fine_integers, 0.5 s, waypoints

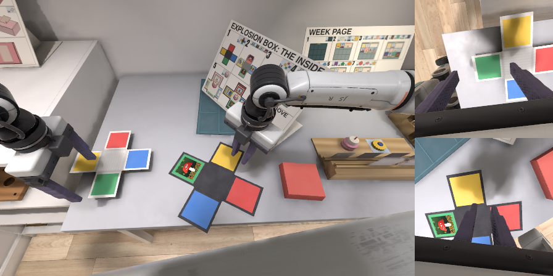R 397 -157 97, 5 3 -100, -81 -58 -6, 28. L 398 278 116, 0 -1 -100, 99 -11 0, 108. Base. Head -10 54. Camera 142 -13 564, 58 -10 -81, -17 -98 0
39678,-15707,9730,-27514,14081,-385,2833,39805,27774,11624,23396,20899,-60,10823,0,0,0,-1734,9407

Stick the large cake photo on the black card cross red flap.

35145,-34413,14428,-24495,18487,-870,2833,39779,27788,11636,23403,20907,-41,10823,-1,0,1,-1734,9395
